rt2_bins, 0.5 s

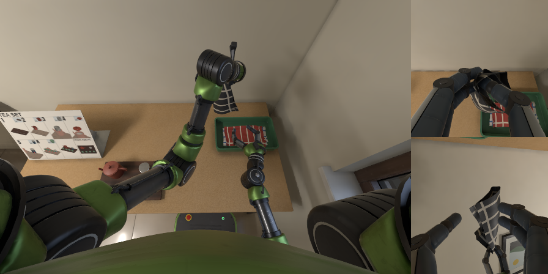R 495 -160 1010, 92 36 -12, -37 93 -4, 55, tips 0 -37 146, 12 35 147, -12 35 146. L 637 -65 1220, 77 9 -63, 1 -99 -14, 0, tips 0 4 144, 12 -4 148, -12 -4 147. Base. Camera 98 1 1655, 48 1 -88, 2 -100 0

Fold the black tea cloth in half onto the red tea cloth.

0 128 134 123 136 126 124 143 128 128 128 128 128 128 128 128 128 124 123 131 105 147 167 255 128 128 128 128 128 128 128 128 128 128 128 128
